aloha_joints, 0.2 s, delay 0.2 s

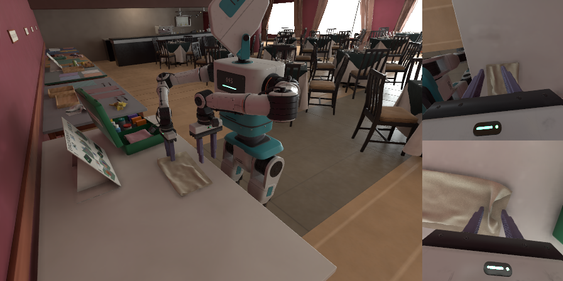R joints 78 47 -103 110 74 -72 70, 403 -205 823, 0 0 -100, -7 -100 0, 51. L joints 100 39 -100 119 -85 83 -12, 377 134 977, 0 0 -100, 100 -1 0, 50. Torso joints 403. Base. Camera 820 818 1500, -49 -73 -48, -82 58 -3
[1.754, 0.688, -1.747, 2.077, -1.475, 1.449, -0.214, 0.39, 1.364, 0.828, -1.801, 1.916, 1.300, -1.265, 1.217, 0.40, 0.403, 0.000, 0.000, 0.000]

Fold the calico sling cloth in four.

[1.754, 0.688, -1.747, 2.077, -1.476, 1.449, -0.214, 0.39, 1.359, 0.828, -1.803, 1.914, 1.295, -1.260, 1.218, 0.40, 0.403, 0.000, 0.000, 0.000]
